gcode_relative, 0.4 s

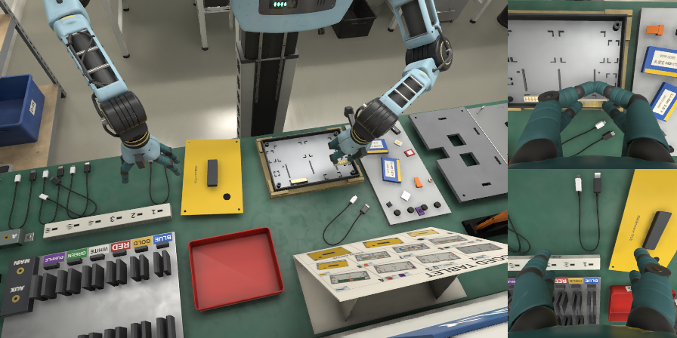R 358 -421 941, 0 0 -100, 0 100 0, 112, tips 19 -66 131, 19 66 131, -19 66 131, -19 -66 131. L 373 114 896, -22 0 -98, -1 100 0, 0, tips 19 7 126, 19 -3 124, -19 -23 131, -19 23 132. Base. Camera 801 -274 1631, -49 14 -86, 20 98 5

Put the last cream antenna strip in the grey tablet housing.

T2 G91 G1 X5.0 Y-8.4 Z-29.2
